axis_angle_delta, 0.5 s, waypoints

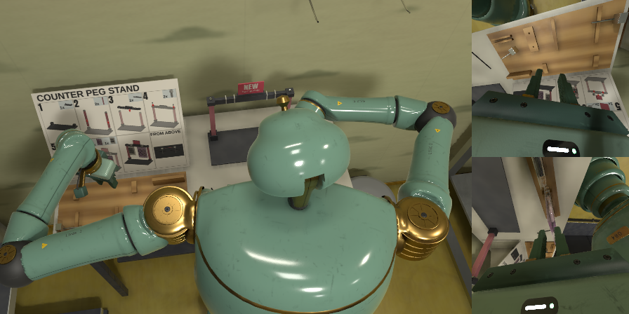R 346 5 175, -19 31 -93, -86 -51 1, 18. L 252 484 168, 8 -9 -99, 24 97 -6, 32. Base. Camera -277 90 1232, 51 3 -86, 6 -100 0

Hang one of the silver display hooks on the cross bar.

right position: 0.0 0.0 -0.2; rotation: -0.71 0.69 0.14 0.1
left position: -8.1 14.9 -8.2; rotation: 0.18 0.27 0.95 20.6
base: 0.0 0.0 0.0
